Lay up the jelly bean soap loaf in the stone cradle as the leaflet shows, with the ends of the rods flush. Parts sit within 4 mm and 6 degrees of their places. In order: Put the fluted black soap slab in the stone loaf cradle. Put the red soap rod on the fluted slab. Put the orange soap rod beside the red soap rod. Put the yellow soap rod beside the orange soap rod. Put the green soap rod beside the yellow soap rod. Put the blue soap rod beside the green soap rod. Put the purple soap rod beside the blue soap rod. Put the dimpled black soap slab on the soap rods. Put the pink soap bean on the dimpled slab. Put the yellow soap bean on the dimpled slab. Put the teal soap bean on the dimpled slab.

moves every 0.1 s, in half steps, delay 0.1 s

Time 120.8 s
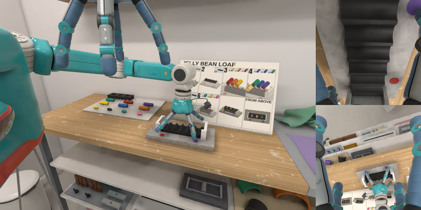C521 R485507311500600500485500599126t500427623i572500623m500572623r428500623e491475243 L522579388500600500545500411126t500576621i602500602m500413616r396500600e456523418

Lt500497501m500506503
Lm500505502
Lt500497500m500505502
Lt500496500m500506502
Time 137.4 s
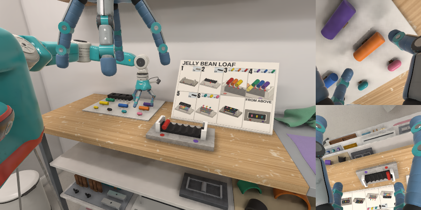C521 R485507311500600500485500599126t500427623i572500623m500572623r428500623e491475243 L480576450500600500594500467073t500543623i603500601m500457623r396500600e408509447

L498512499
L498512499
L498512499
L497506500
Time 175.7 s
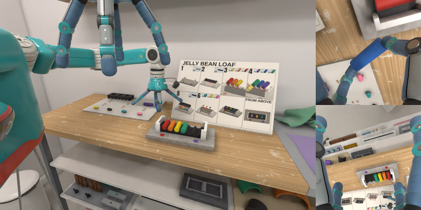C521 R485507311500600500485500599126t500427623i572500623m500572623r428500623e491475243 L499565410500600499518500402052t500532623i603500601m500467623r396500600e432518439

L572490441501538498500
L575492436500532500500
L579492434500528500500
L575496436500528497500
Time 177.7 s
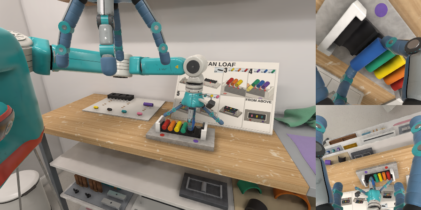C521 R485507311500600500485500599126t500427623i572500623m500572623r428500623e491475243 L531572385500600499467499406051t500532623i603500601m500467623r396500600e463521410

L498512499
L498506499
hold
L497498500
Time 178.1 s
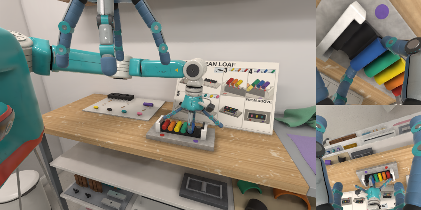C521 R485507311500600500485500599126t500427623i572500623m500572623r428500623e491475243 L531575385500600500467499406051t500532623i603500601m500467623r396500600e463522410

hold
Lt500511500m500490500
Lt500518499m500488500
Lt500519499m500488500
Lt500510500m500490500
Lt500498501m500497500
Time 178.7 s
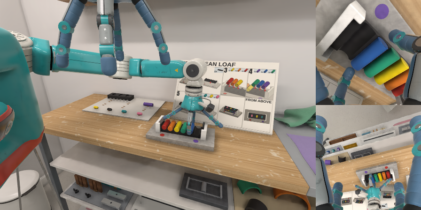C521 R485507311500600500485500599126t500427623i572500623m500572623r428500623e491475243 L531575385500600500467500406075t500547622i603500601m500458623r396500600e462523410

Lt500494501m500501500
Lt500494501
hold
Lt500498500
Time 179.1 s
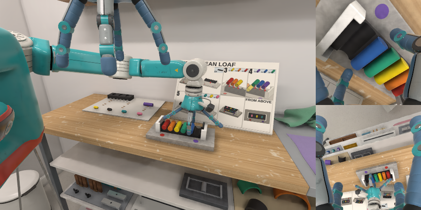C521 R485507311500600500485500599126t500427623i572500623m500572623r428500623e491475243 L531575385500600500467500406077t500546623i603500601m500456623r396500600e462522410

hold
hold
L498474499
L497452500500498500500
L489442505500488500500
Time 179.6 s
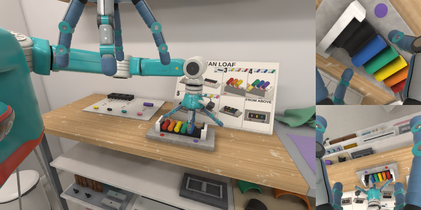C521 R485507311500600500485500599126t500427623i572500623m500572623r428500623e491475243 L531572385500600500467500406073t500543623i603500601m500457623r396500600e463522410

L476446510500478500500
L453462521500470500500
L429480530500466500500
L416494538500466500500
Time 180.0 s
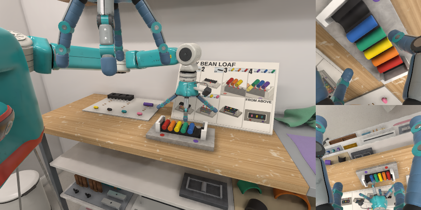C521 R485507311500600500485500599126t500427623i572500623m500572623r428500623e491475243 L523563388500600500484500401073t500543623i603500601m500457623r396500600e459518416

L415502540500466500500
L422506537499466502500
L430504536500466503500
L438502539500464503500
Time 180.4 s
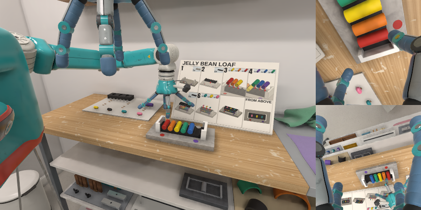C521 R485507311500600500485500599126t500427623i572500623m500572623r428500623e491475243 L508564395501600500507500400073t500543623i603500601m500457623r396500600e445519431

L443504542500464500500
L449504547500464500500
L454504551499466502500
L463502555500466500500
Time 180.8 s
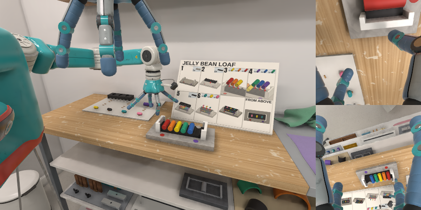C521 R485507311500600500485500599126t500427623i572500623m500572623r428500623e491475243 L495565405500600500534500406073t500543623i603500601m500457623r396500600e431518439

L469502561500464500500
L474500567500464500500
L479500571500464500500
L484498577500466500500
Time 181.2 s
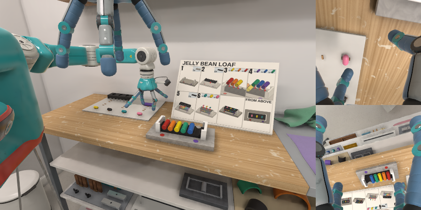C521 R485507311500600500485500599126t500427623i572500623m500572623r428500623e491475243 L488566418500600500558500418073t500543623i603500601m500457623r396500600e420514444

L488500582500466500500
L493500586500464500500
L498500589500466500500
L498504595500468500500
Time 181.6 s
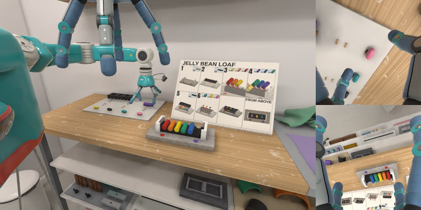C521 R485507311500600500485500599126t500427623i572500623m500572623r428500623e491475243 L485567438500600499580500440073t500543623i603500601m500457623r396500600e413511446

L496510598502468501500
L496518588502468501500
L498522572501470498500
L498526548501480498500
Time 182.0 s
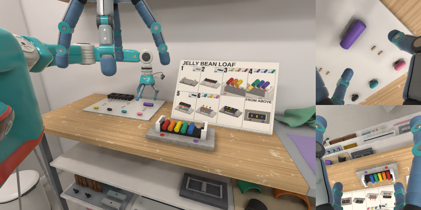C521 R485507311500600500485500599126t500427623i572500623m500572623r428500623e491475243 L484571458500600499592500461073t500543623i603500601m500457623r396500600e413512446

L497528525
L499518509
hold
hold
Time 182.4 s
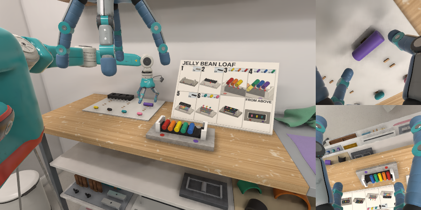C521 R485507311500600500485500599126t500427623i572500623m500572623r428500623e491475243 L484576463500600499594500466073t500543623i603500601m500457623r396500600e414515445

hold
L498496499500498500500
hold
L499502502
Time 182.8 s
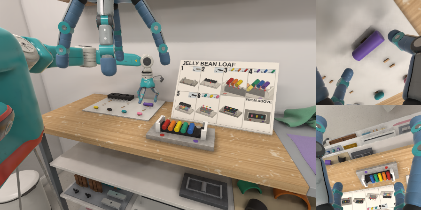C521 R485507311500600500485500599126t500427623i572500623m500572623r428500623e491475243 L484576463500600500594500467073t500543623i603500601m500457623r396500600e414515445

L499510502
L499514502
L500512500
L500512500
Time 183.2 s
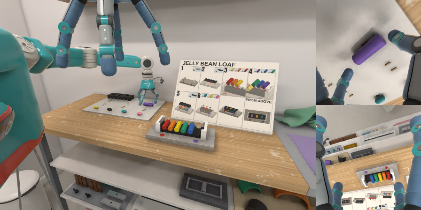C521 R485507311500600500485500599126t500427623i572500623m500572623r428500623e491475243 L484579464500600500594500467073t500543623i603500601m500457623r396500600e415516445

L498512499
L497506500
hold
hold
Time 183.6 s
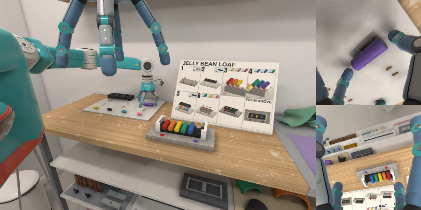C521 R485507311500600500485500599126t500427623i572500623m500572623r428500623e491475243 L484581464500600500594500467073t500543623i603500601m500457623r396500600e415517445

hold
hold
hold
L498494499
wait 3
Lt500489500m500511500
hold
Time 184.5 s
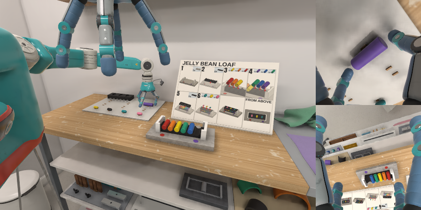C521 R485507311500600500485500599126t500427623i572500623m500572623r428500623e491475243 L484581464500600500594500467073t500543623i603500601m500457623r396500600e415517445

Lm500510500
hold
Lt500497499m500504499
Lt500496499m500506499
Lt500495499m500508498
Lt500494499m500510498
Lt500493499m500512497
Lt500492498m500513497
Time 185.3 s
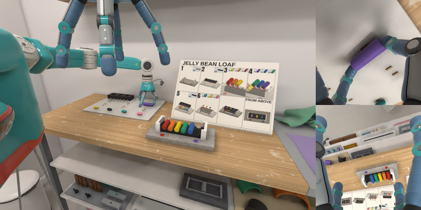C521 R485507311500600500485500599126t500427623i572500623m500572623r428500623e491475243 L484581464500600500594500467053t500533623i603500601m500467623r396500600e415517445

hold
hold
L498474499500502500500
L499450494500508500500
L499438477500518500500
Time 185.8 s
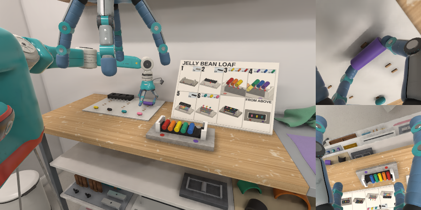C521 R485507311500600500485500599126t500427623i572500623m500572623r428500623e491475243 L484578464500600500594500466052t500532624i603500601m500468623r396500600e415516445

L497440456500530500500
L499452433500536500500
L502468415500536500500
L503482404500536500500
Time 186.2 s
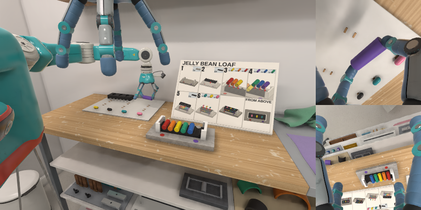C521 R485507311500600500485500599126t500427623i572500623m500572623r428500623e491475243 L485567452500600500584500445051t500532624i603500601m500468623r396500600e413510446

L502490401500536500500
L503494404499536502500
L505494407499538502500
L510494414498538499500
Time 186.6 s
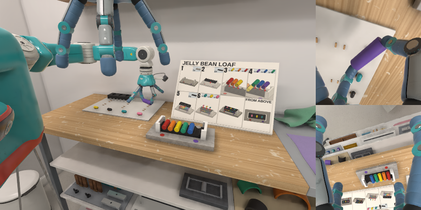C521 R485507311500600500485500599126t500427623i572500623m500572623r428500623e491475243 L486566431500600500565500424051t500532624i603500601m500468623r396500600e414511446

L517494418498536499500
L524496426500536500500
L530496431500538500500
L539494435500538500500
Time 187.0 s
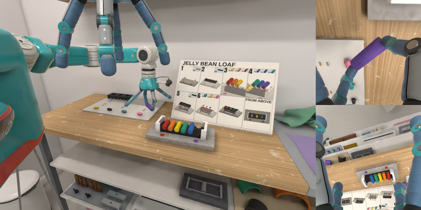C521 R485507311500600500485500599126t500427623i572500623m500572623r428500623e491475243 L491565414500600500541500409051t500532624i603500601m500468623r396500600e423515443

L547492438500536500500
L556490442498536499500
L563490447498536499500
L569492451500536500500
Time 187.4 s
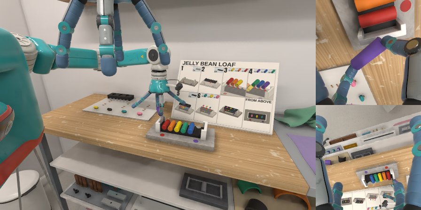C521 R485507311500600500485500599126t500427623i572500623m500572623r428500623e491475243 L501564402500600500518500402051t500532624i603500601m500468623r396500600e437518436

L580492454500536500500
L588494452500534500500
L591496452501530498500
L589500455500528497500
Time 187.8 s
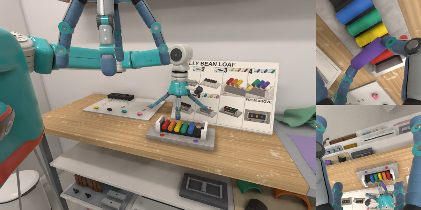C521 R485507311500600500485500599126t500427623i572500623m500572623r428500623e491475243 L521564390499600500488500401051t500532624i603500601m500468623r396500600e454518422

L581502459500530497500
L553508471501524498500
L529510484501516498500
L511506495
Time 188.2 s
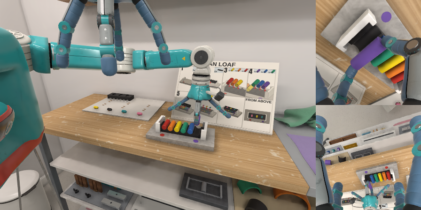C521 R485507311500600500485500599126t500427623i572500623m500572623r428500623e491475243 L536566383499600500469500405051t500532624i603500601m500468623r396500600e466516405

hold
hold
hold
hold
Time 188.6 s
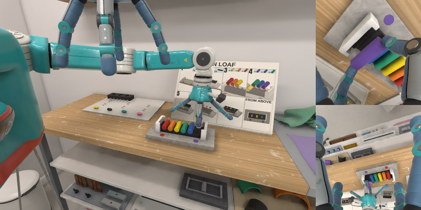C521 R485507311500600500485500599126t500427623i572500623m500572623r428500623e491475243 L537566382500600500467500406051t500532624i603500601m500468623r396500600e468516403

L497498500
hold
hold
hold
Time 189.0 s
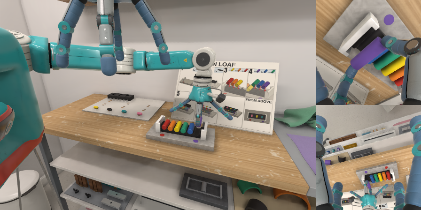C521 R485507311500600500485500599126t500427623i572500623m500572623r428500623e491475243 L537566382500600500467500406051t500532624i603500601m500468623r396500600e467516403

L497504500
L498512503500502500500
L498514503
L497512500
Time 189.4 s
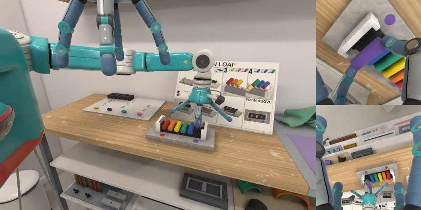C521 R485507311500600500485500599126t500427623i572500623m500572623r428500623e491475243 L537569383500600500467500406051t500532624i603500601m500468623r396500600e467517403

L497512498
L497512498
L497512500
L497512500
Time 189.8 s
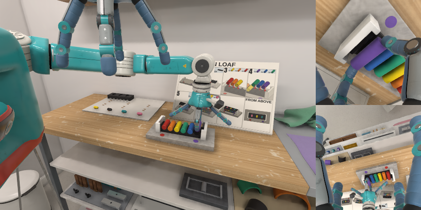C521 R485507311500600500485500599126t500427623i572500623m500572623r428500623e491475243 L537572383500600500466500406051t500532624i603500601m500468623r396500600e467519403

L498514499
L498512499
L497506500
hold
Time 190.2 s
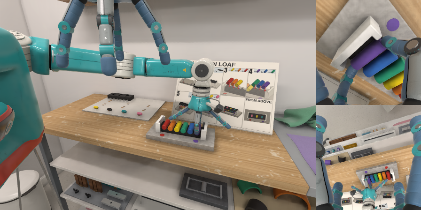C521 R485507311500600500485500599126t500427623i572500623m500572623r428500623e491475243 L537575383500600500467500406051t500532624i603500601m500468623r396500600e467520403

hold
Lt500517499m500489500
Lt500519499m500488500
Lt500520499m500487501
